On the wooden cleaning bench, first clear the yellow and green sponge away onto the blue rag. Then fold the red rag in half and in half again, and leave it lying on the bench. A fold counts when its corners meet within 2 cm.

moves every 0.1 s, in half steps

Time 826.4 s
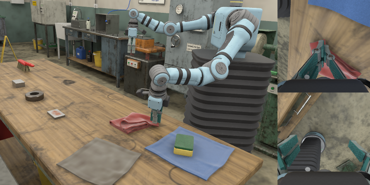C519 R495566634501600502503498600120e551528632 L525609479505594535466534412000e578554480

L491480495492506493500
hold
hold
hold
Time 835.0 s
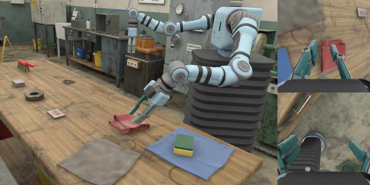C519 R495566634501600502503498600120e551528632 L503596456440579512460457581034e595551467

L511500487476554528500
L511500487473554529500
L509498486473552531500
L509500486473550531500
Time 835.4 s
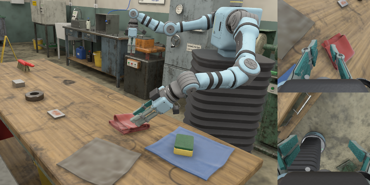C519 R495566634501600502503498600120e551528632 L504595454431569523499468595034e600549464

L508502488472550533500
L508500490475544530500
L508502490477538526500
L505502491480534523500
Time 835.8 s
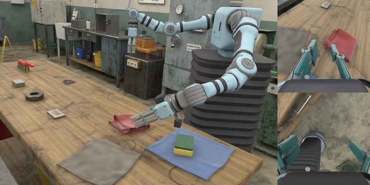C519 R495566634501600502503498600120e551528632 L506595451426558536537490592034e598549464

L504502495484528518500
L503500499491514510500
hold
L500500500498500499500
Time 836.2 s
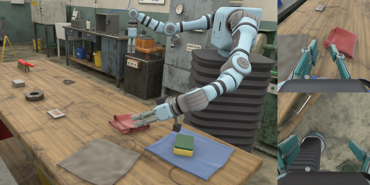C519 R494567634501600502503498600120e551528632 L506595451426554541549500587034e593548466

hold
L499500502501498498503
L494502506503486486500
L489504513504470474506
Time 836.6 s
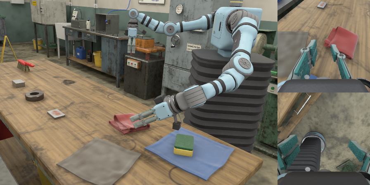C519 R494567633501600502503498600120e551528632 L505596451428559536542496591039e595548465

L487504521505460466500
L485504525508454463505
L483504526508452463500
L481504525507448460503
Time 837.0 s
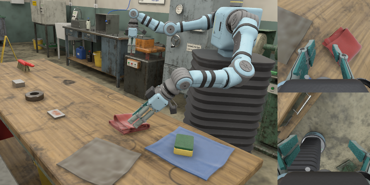C519 R495566634501600502503498600120e551528632 L502598456439577515505484599047e597551466

L480508523507450460500
L480510521507450460500
L484512522506452462500
L488512523507460466500
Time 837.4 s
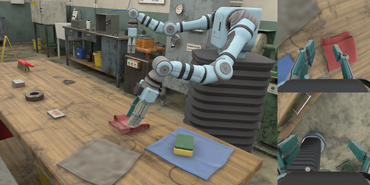C519 R494567634501600502503498600120e551528632 L499600460457590501469484594048e582554477

L489514522506466470500
L492514518504472476504
L496510513503484486500
hold
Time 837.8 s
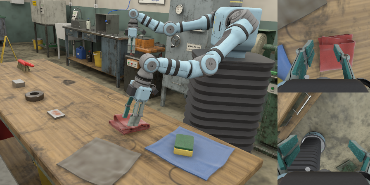C519 R494567634501600502503498600120e551528632 L497603464474596498447488584052e570551485

hold
hold
hold
hold
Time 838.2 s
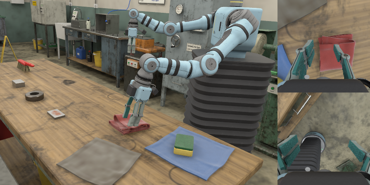C519 R495566634501600502503498600120e551528632 L497603464474596498448488584052e570551486

L500520500498500499503
L500538500
L502540501498500499496
L503530499498500499485
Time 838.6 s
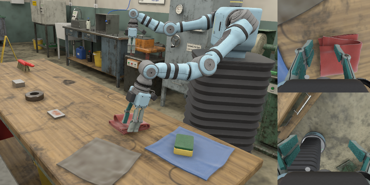C519 R494567634501600502503498600120e551528632 L497610464475597497448489585051e569552487

L499518502502500501500
L496504507505500504486
L495500509508502507500
L496500505510504508490
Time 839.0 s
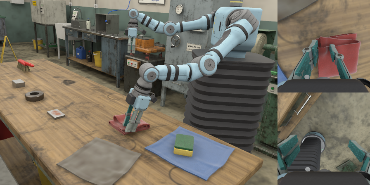C519 R495567634501600502503498600120e551528632 L497611465472596500449485584031e569552487

L497500503514504509500
L497500503515504511490
L496500505517506512490
L498500506517504512492
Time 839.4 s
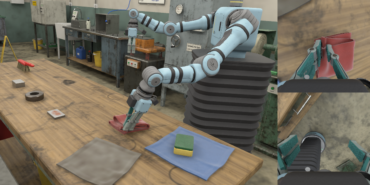C519 R495566634501600502503498600120e551528632 L496611466465593512453471584013e571551484

L499500502510502508505
L500500500503502503507
L500500500500500500500
L500500500500500500491
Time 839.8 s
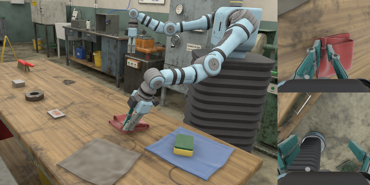C519 R495566634501600502503498600120e551528632 L496611466462591517455466583016e572551483

L500500500500500500492
L500500500500500500495
L500500500500500500495
L500496500
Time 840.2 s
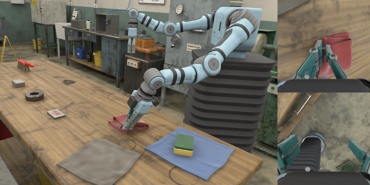C519 R495566634501600502503498600120e551528632 L495611466462591517455466583007e571551483

L503480505
L506462508
L509458511
L511464516
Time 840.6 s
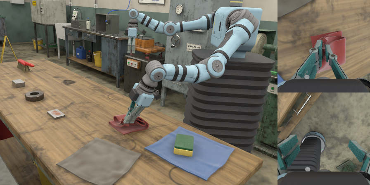C519 R495567634501600502503498600120e551528632 L497604468462591516455467583007e575552481

L508480513
L503494505
hold
hold
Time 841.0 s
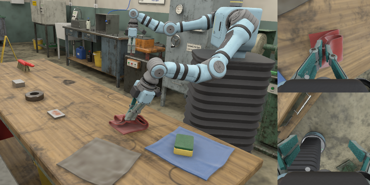C519 R495567634501600502503498600120e551528632 L497602469462591517455466583007e576553481

hold
L500498500
L497496497499500504500
L493494496499502508500
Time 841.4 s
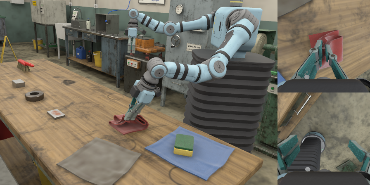C519 R495567634501600502503498600120e551528632 L497602469461591517456466583007e576553480

L489492494498502512500
L491494497498500512500
L494496498
hold
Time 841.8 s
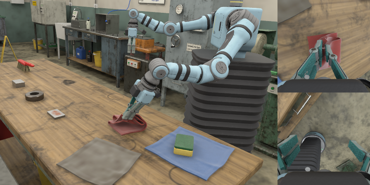C519 R495567634501600502503498600120e551528632 L495601468455588516459464584007e578554479

hold
hold
L495494509
L489490515
L487488519
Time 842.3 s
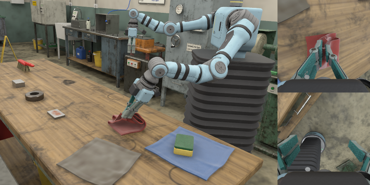C519 R495566634501600502503498600120e551528632 L494600469455588516459464584007e577553480

L489488520
L494494511
L499498504
hold
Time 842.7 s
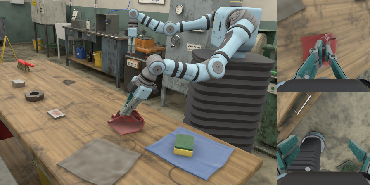C519 R494567634501600502503498600120e551528632 L492598472455588516459464584007e576554482

hold
L499512497
L496524494
L494528494
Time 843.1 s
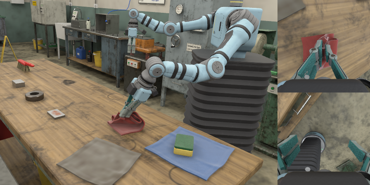C519 R495566634501600502503498600120e551528632 L492601472455588516459463584007e575553482

L494524494
L497514495
hold
hold
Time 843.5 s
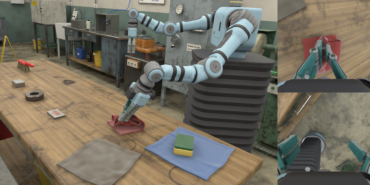C519 R494567634501600502503498600120e551528632 L491604471455588516459463584007e574553483

hold
L498508493497500501500
L497518484495500503500
L498520480495498503500
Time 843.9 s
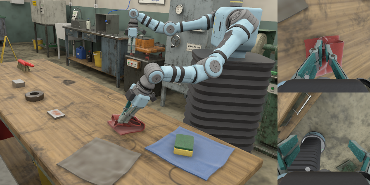C519 R495566634501600502503498600120e551528632 L491606469454588515459465584007e573553484

L501518479495498503500
L501516479493498502500
L502514482494498500511
L502508488489496496500
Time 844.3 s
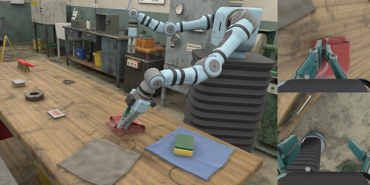C519 R495566634501600502503498600120e551528632 L491610465453588511459467585007e573552484

L503502491480492489521
L504500493476488484500
L506498494474488483520
L507496492477490486500
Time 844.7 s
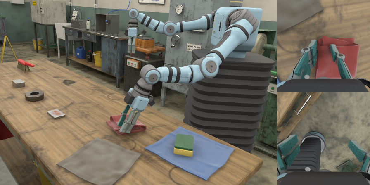C519 R495566634501600502503498600120e551528632 L492610463462592493450486586040e571554488

L508496490484492491500
L504498493492496493500
L501500498497498497500
hold
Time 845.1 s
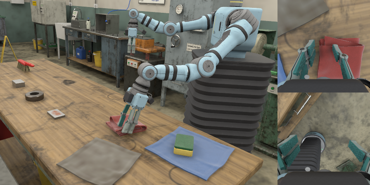C519 R495566634501600502503498600120e551528632 L493610461467593485447495584046e569553490

hold
L504484501501500498497
L506470500500498494490
L510468495499498489500
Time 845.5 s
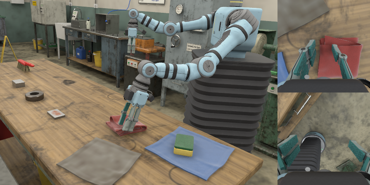C519 R494567634501600502503498600120e551528632 L493608461468594485446496584043e569553489

L515474492498498487500
L510484495
hold
hold
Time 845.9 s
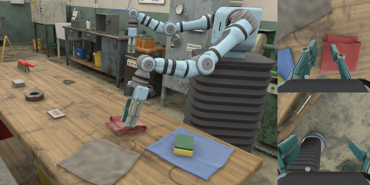C519 R495567634501600502503498600120e551528632 L495603460475595484445500583036e567551489

hold
L500514500503500499500
L499528502507500498500
L501530504507500498500
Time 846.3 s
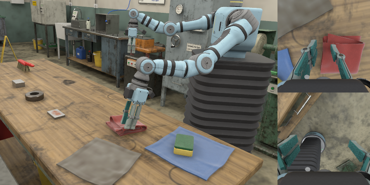C519 R495566634501600502503498600120e551528632 L495606460476596486445498583036e566550490

L501524504506502500491
L498514506504502501500
L497504508503502503482
L497500508503502503500
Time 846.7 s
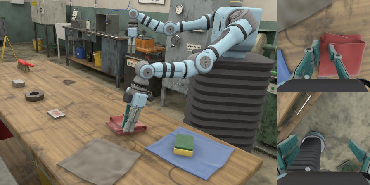C519 R494567634501600502503498600120e551528632 L495610462475596490446495584019e566550490

L496500505505502504490
L494500506505500504500
L494500506505500504500
L496500505
